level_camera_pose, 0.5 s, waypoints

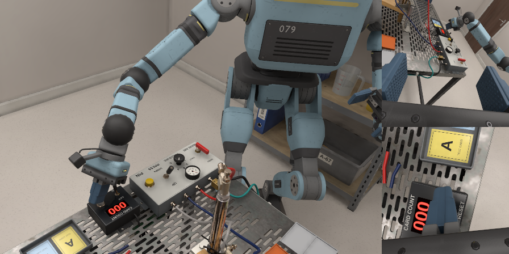R -185 628 545, -26 81 -53, -90 0 43, 0. L 477 440 695, -93 9 -36, -36 -34 87, 94. Camera 1501, 4 59 81, 100 -7 0
R454657386474581447410500543000 L619610424407509464464466587094

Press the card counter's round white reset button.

R454658386475581447410500543000
